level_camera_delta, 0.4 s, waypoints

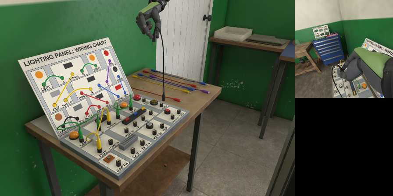R 23 179 815, 28 72 -63, -91 -1 -41, 1, tips 15 36 124, 16 58 126, 6 45 62, -10 43 55. Camera 1332, 0 47 88, 100 -1 0

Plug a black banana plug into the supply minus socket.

R498500500500500500501t501513496i502486495m500500501r500500500
